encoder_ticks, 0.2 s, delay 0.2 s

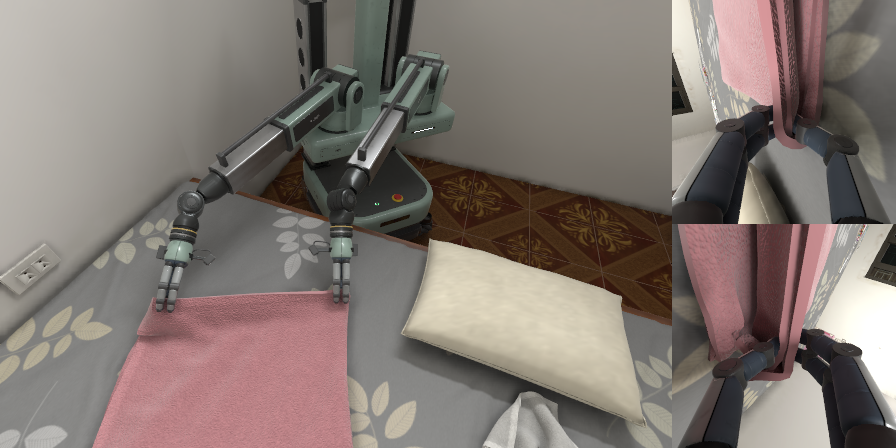R joints 60 83 203 54 -35 -85, 555 -809 84, 79 -43 -44, 54 13 83, 3, tips 0 -9 147, 12 14 147, -12 10 148. L joints -50 83 256 -36 -38 46, 664 -418 37, 74 -31 -60, -55 23 -80, 0, tips 0 11 146, 12 -6 147, -12 -7 147. Torso joints 197. Camera 1067 -612 775, -63 28 -73, 39 92 1
2726,2989,203,2663,1654,1078,3,0,-9,147,12,14,147,-12,10,148,1483,2987,256,1642,1617,2574,0,0,11,146,12,-6,147,-12,-7,147,197

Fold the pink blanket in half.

2726,2991,202,2659,1654,1035,0,0,1,142,12,6,145,-12,0,144,1485,2987,255,1642,1615,2572,0,0,-20,128,12,18,134,-12,18,134,197
